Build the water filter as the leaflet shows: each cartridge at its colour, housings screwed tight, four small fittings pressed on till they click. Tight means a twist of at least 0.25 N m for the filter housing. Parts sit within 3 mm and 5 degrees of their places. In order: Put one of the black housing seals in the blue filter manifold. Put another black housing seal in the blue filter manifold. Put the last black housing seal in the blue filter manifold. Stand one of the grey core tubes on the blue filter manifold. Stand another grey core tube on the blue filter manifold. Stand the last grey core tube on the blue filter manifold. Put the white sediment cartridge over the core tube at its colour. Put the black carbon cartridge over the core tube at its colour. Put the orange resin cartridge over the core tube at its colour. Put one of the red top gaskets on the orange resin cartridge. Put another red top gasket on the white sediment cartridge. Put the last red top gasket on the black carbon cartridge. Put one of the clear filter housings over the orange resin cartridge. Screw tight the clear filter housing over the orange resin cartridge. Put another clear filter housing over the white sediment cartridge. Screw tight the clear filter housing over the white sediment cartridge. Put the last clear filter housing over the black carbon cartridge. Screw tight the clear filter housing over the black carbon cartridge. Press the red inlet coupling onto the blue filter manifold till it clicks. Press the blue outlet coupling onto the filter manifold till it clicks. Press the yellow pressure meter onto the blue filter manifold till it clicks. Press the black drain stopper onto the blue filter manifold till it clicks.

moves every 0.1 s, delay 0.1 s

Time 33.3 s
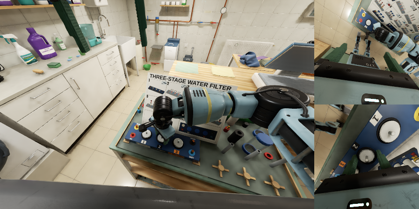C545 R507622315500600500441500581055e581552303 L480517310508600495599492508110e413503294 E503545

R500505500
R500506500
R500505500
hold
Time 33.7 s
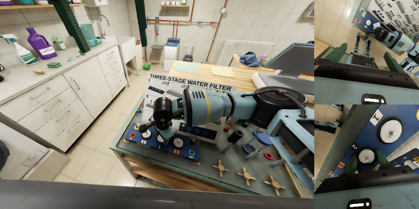C545 R507623315500600501441500581055e581552303 L480517310508600495599492508110e413503294 E503545

hold
R500500500
hold
hold
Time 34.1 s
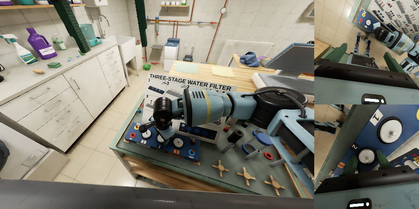C545 R507623315500600500441500581055e581552303 L480517310508600495599492508110e413503294 E503545

hold
hold
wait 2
R501500501
R501501501
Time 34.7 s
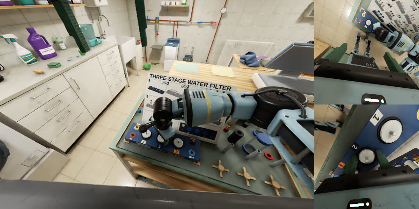C545 R507623315500600500441500581055e581552303 L480517310508600495599492508110e413503294 E503545

hold
R500502500
hold
R500502500
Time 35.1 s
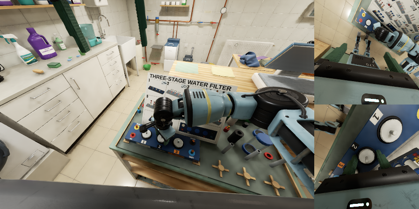C545 R507624315500600500441500581055e582552303 L480517310508600495599492508110e413503294 E503545

hold
hold
R500501500500500500514
R500501500500500500512
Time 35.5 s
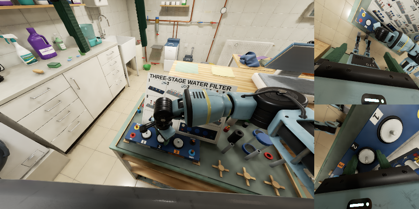C545 R507624315500600500441500581056e581553303 L480517310508600495599492508110e413503294 E503545

hold
hold
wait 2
R499490500
R499480500500500500466
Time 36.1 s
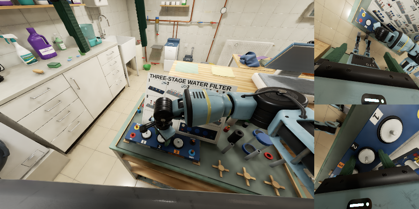C545 R507624315500600500441500581067e581553303 L480517310508600495599492508110e413503294 E503545

R502476501
R505479499500501500500
R511480498
R517482498500501500500
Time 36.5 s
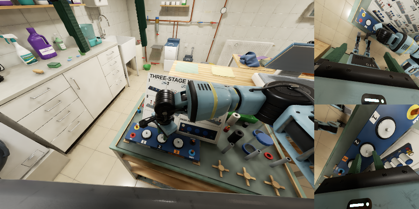C545 R508614315500600501442500581033e583548303 L480517310508600495599492508110e413503294 E503545

R524484496500501500500
R531485495500502500500
R540488493499502500500
R548491493499502500500
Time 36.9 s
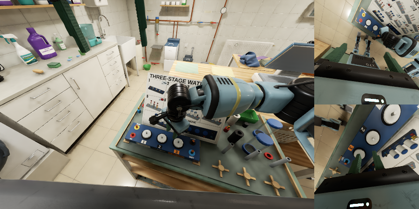C545 R522607313500600500444500583033e598543298 L480517310508600495599492508110e413503294 E503545

R551493492500502500500e546493475
R552494491500503500500e545493471
R553494490e545496466
R554494490499502499500e543497462
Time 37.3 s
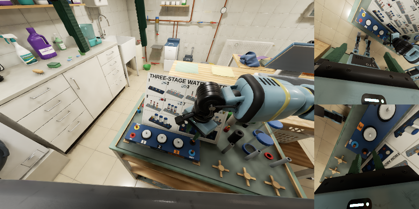C545 R542604309500600501446499584033e613541289 L480516310508600495599492508110e413503294 E503545

R554493490499503499500
R554493490500503499500
R553496491500503500500
R550499493
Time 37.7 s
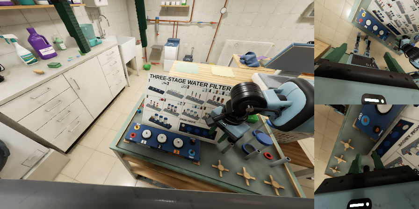C545 R565602306500600501450500586033e631541272 L480517310508600495599492508110e413503294 E503545

R540502495499502500500
R528505496
R516510497500501499500
R508512497
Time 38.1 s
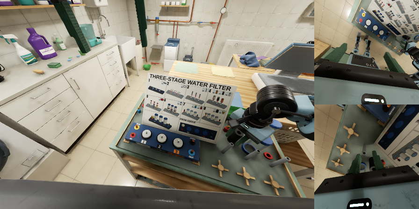C545 R581603304499600500452500588033e641543256 L480517310508600495599492508110e413503294 E503545

R503509498
hold
hold
R500500500
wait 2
R501508498
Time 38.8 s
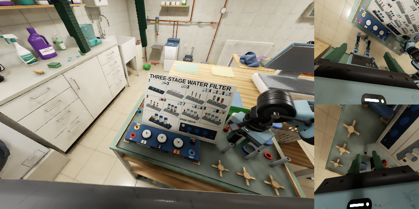C545 R582606303500600500452500588033e642544254 L480517310508600495599492508110e413503294 E503545

R502517496
R502525496e500506499
R501528499e499505502
R500523500
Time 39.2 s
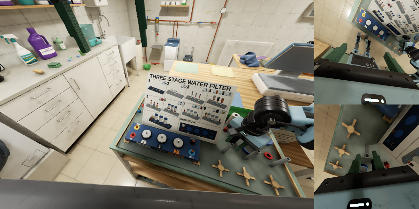C545 R583612302500600500452500588033e642546254 L480517310508600495599492508110e413503294 E503545

R500514500500500500475
R501507500
R501503499
hold
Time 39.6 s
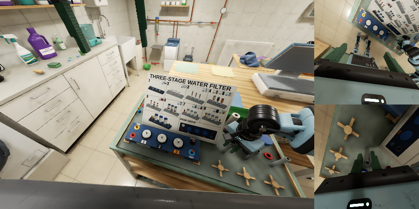C545 R583619302500600500452500588017e641548255 L480517310508600495599492508110e413503294 E503545

hold
hold
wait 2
R500489499
R500478499
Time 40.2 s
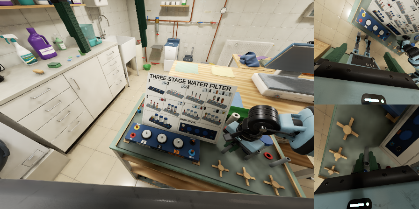C545 R583620302500600501452499588015e642548254 L480517310508600495599492508110e413503294 E503545

R498474499
R495477500
R491480502
R487482503
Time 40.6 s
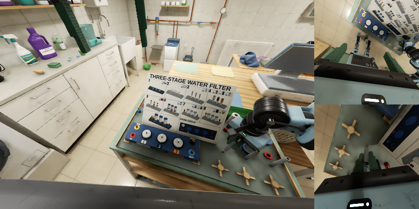C545 R582610302500600500452500588015e642545254 L480517310508600495599492508110e413503294 E503545

R481485504
R474487505e488492524
R464490506e482491533
R456493507e474493540
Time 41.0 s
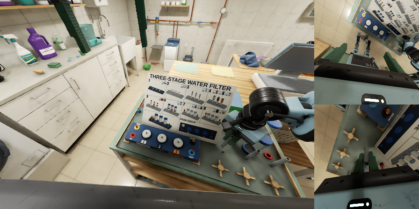C545 R574603303500600500452500588015e638542261 L480517310508600495599492508110e413503294 E503545

R449495509e468495544
R446496511e461496545
R445497511e459497542
R447496512e456497538
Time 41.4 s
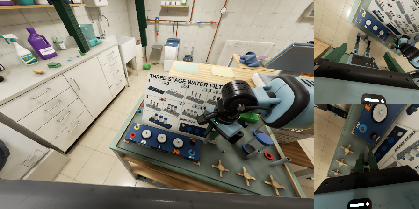C545 R550600307501600500452501588015e620539284 L480517310508600495599492508110e413503294 E503545

R447496513e455497534
R447498514e453498530
R447498514
R446499512
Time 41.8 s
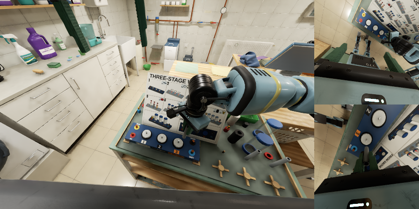C545 R530599312501600500452501588015e604538294 L480517310508600495599493508110e413503294 E503545

R445499511
R446498511
R448499512
R452502513
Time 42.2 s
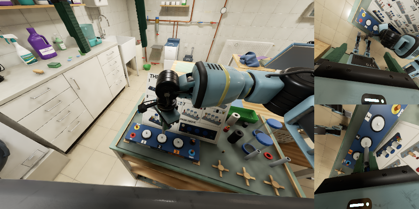C545 R506599317501600500452501588015e582539303 L480517310508600495599493508110e413503294 E503545

R462505510
R473507507
R485510504
R493511501
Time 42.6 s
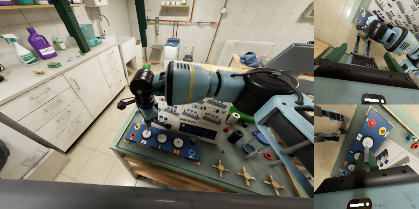C545 R489600321500600500452501588015e565541305 L480517310508600495599492508110e413503294 E503545

R498507499
hold
hold
hold
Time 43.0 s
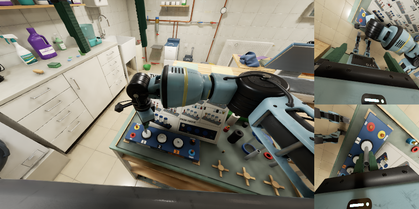C545 R487603321500600500452500588015e563542305 L480517310508600495599492508110e413503294 E503545

R501500500
R502500501
hold
R501502500
R501504500
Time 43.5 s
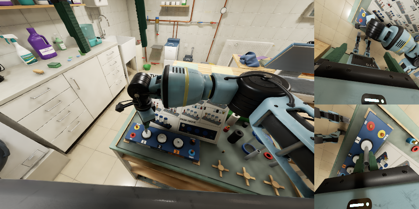C545 R488603321500600500452500588015e563542305 L480517310508600495599492508110e413503294 E503545

R501505500
R500505500
R499505500
R499504500
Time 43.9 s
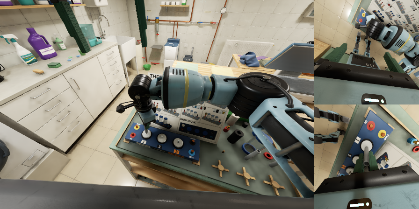C545 R488605321500600500452500588015e563543305 L480517310508600495599492508110e413503294 E503545

R500504500
R500504500
R500505500
R500504500
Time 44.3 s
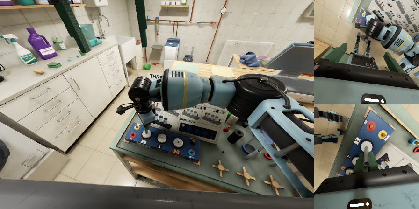C545 R488607321500600500452500588015e563544305 L480517310508600495599492508110e413503294 E503545

hold
hold
hold
R500500500500500500515
R500500500500500500511
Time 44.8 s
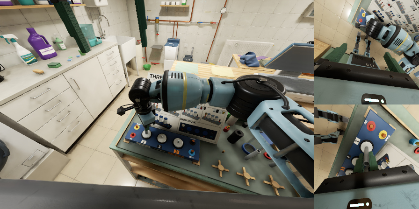C545 R488608321500600500452500588015e563545305 L480517310508600495599492508110e413503294 E503545

hold
hold
R500493501
R500482501
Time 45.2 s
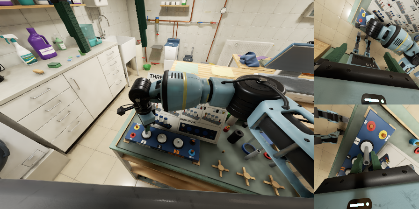C545 R488608321500600500452500588026e563545305 L480517310508600495599492508110e413503294 E503545

R501473501
R503470499e504480499
R515474496500500500507
R534483492
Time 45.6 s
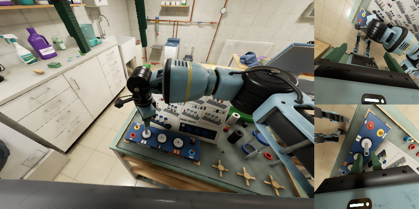C545 R489596321500600500452500588027e564539305 L480517310508600495599492508110e413503294 E503545

R548493490
R552500489
R553503488
R554503487
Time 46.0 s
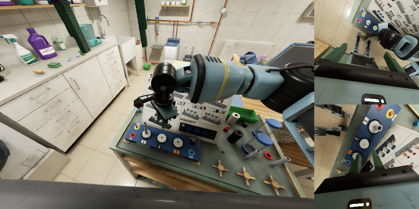C545 R509594317500600501452499588033e582536303 L480517310508600495599492508110e413503294 E503545

R555503487
R555503487e551500476
R555503487e549500472
R553502487e546502469
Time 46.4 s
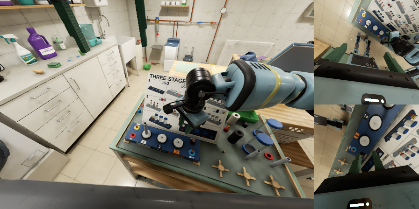C545 R535595311500600500452500588033e610537291 L480517310508600495599492508110e413503294 E503545

R553502488e544503465
R554503487e542505461
R554503487e541503456
R555503487
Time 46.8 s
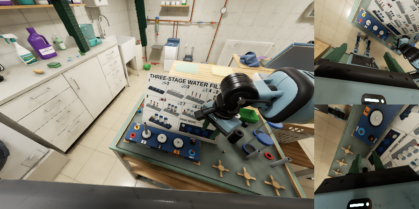C545 R559596306500600500452500588033e629538274 L480517310508600495599492508110e413503294 E503545

R554503488
R552504488
R552504488
R553504487
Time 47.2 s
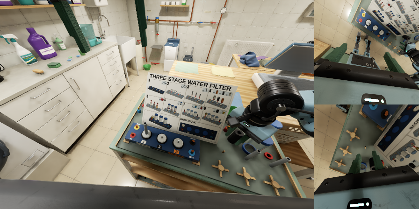C545 R579597301500600500452500588033e640541258 L480517310508600495599492508110e413503294 E503545

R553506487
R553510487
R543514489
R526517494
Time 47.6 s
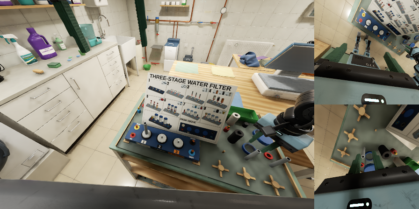C545 R603602296500600500452500588033e648544233 L480517310508600495599492508110e413503294 E503545

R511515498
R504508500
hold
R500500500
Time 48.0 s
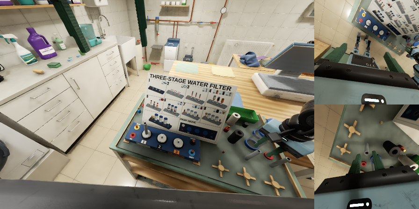C545 R606606295500600500452500588033e648545230 L480517310508600495599492508110e413503294 E503545

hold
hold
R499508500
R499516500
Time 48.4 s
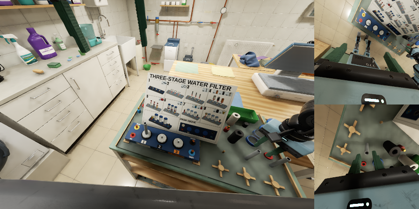C545 R606607295500600500452500588033e648545231 L480517310508600495599492508110e413503294 E503545

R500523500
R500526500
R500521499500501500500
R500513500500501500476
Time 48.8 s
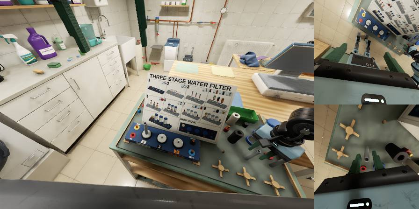C545 R606616295500600500452500588033e648546232 L480517310508600495599492508110e413503294 E503545

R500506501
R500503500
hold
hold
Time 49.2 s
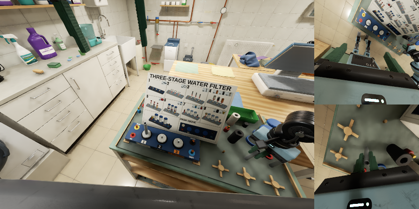C545 R606618295500600500453500588015e648547232 L480517310508600495599492508110e413503294 E503545

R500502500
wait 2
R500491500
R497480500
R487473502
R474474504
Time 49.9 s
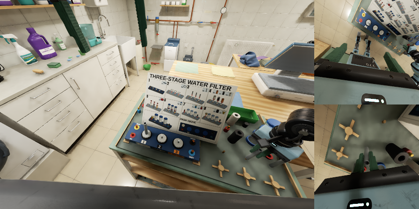C545 R606614295500600500453500588015e648546232 L480517310508600495599492508110e413503294 E503545

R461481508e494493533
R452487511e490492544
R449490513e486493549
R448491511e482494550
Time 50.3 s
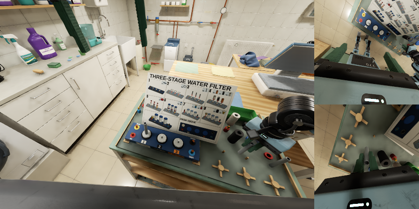C545 R590605298501600500453500588015e645544244 L480517310508600495599492508110e413503294 E503545

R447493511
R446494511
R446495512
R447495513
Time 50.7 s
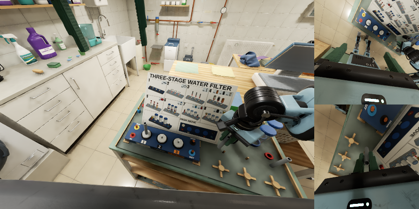C545 R565602303501600500453501588015e631541272 L480516309508600495599492508110e413502293 E503545

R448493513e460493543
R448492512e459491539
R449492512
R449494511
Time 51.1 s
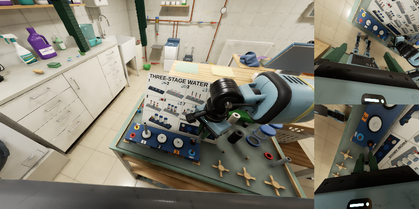C545 R545599308501600500453500588015e618539285 L480516310508600495599492508110e413502293 E503545

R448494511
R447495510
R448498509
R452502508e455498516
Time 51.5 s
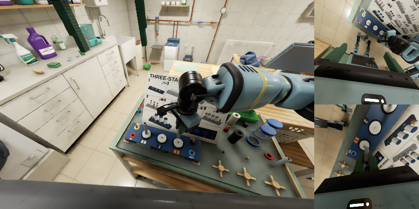C545 R522597312501600499453501588015e598538298 L480516310508600495599493508110e413502293 E503545

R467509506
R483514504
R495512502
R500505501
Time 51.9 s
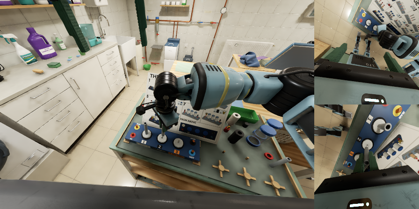C545 R508600314501600500453501588015e584539302 L480517310508600495599492508110e413503294 E503545

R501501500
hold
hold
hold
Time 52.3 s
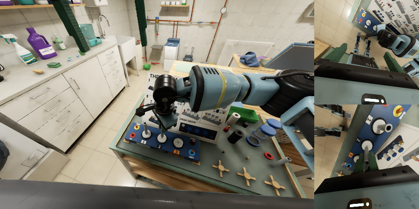C545 R507601314500600500453500588015e583540302 L480517310508600495599492508110e413503294 E503545

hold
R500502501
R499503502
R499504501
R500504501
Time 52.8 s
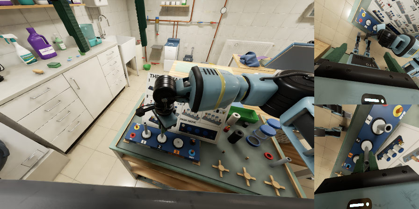C545 R507602315500600500453500588015e583541303 L480517310508600495599492508110e413503294 E503545

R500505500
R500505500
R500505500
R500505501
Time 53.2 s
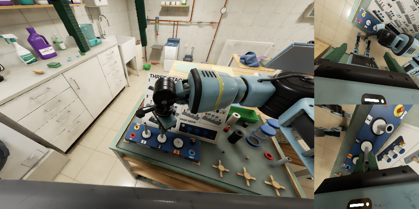C545 R507604315500600500453500588015e583542303 L480517310508600495599492508110e413503294 E503545

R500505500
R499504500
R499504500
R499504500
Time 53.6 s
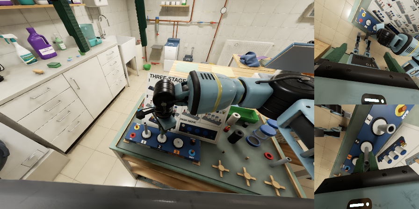C545 R507606315500600500453500588015e583543303 L480517310508600495599492508110e413503294 E503545

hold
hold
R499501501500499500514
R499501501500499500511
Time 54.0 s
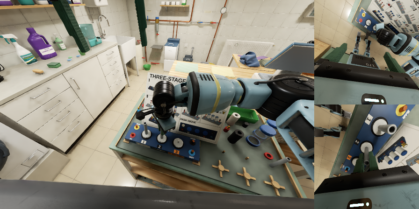C545 R507607315501600500452501588015e582543303 L480517310508600495599492508110e413503294 E503545

hold
hold
R500498499
R500488499
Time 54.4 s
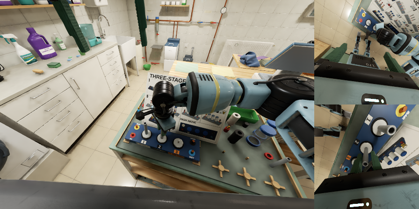C545 R507607315501600500452501588026e582543303 L480517310508600495599492508110e413503294 E503545

R501477498
R502470498
R506470498500501500507
R521479496
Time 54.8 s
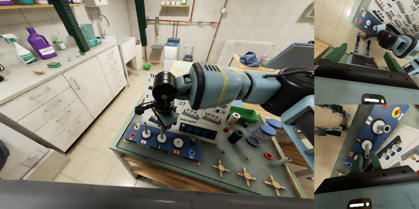C545 R507597314500600500452500588026e583539302 L480516310508600495599492508110e413503294 E503545

R537490493500501500500
R548497490500501500500
R553500488500502500500e551498477
R554503486
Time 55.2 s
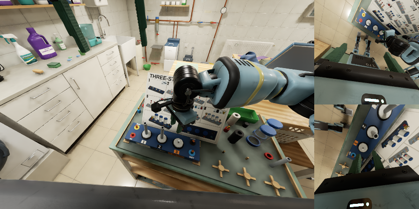C545 R526593311500600501454499589033e602536295 L480517310508600495599492508110e413503294 E503545

R553503486
R552504487499502500500
R551503488
R550502489500502499500
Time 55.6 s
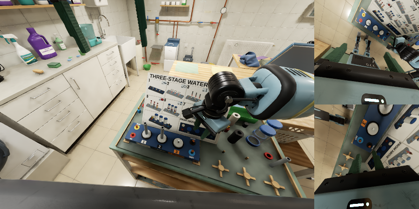C545 R546595306499600500456500590033e618538285 L480517310508600495599492508110e413503294 E503545

R551500490e536501458
R551500489500501500500e533500454
R551501488500502500500
R551502488
